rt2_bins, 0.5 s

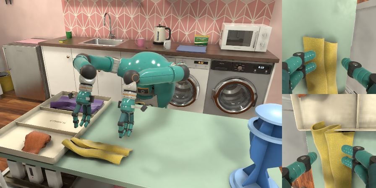R 756 -117 907, 46 -1 -89, -89 0 -46, 43, tips 0 -30 145, 12 30 146, -12 30 147. L 758 93 902, 46 0 -89, 89 0 46, 45, tips 0 31 146, 12 -31 147, -12 -31 147. Base. Camera 1433 367 1408, -88 -26 -41, -29 96 1

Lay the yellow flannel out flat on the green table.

0 133 129 123 129 126 129 166 128 128 128 128 128 128 128 128 128 133 129 124 128 126 128 165 128 128 128 128 128 128 128 128 128 128 128 128
